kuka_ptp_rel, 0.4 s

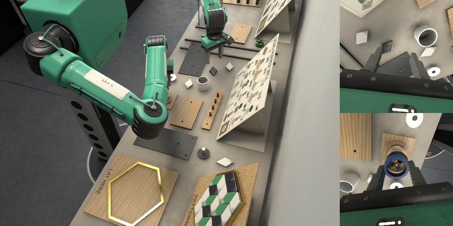R joints 71 11 -97 122 -111 91 3, 323 45 114, 0 0 -100, -94 -33 0, 50. L joints 73 55 -88 116 76 -84 22, 501 250 131, 0 0 -100, -64 -76 0, 59. Torso joints 773. Base. Camera 759 -744 975, -30 57 -77, 93 37 -10

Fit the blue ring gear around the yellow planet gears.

R: PTP_REL {A1 -0.46, A2 0.04, A3 -0.61, A4 -0.19, A5 -0.75, A6 -0.38, A7 -0.03}
R: GRIP(40.2)
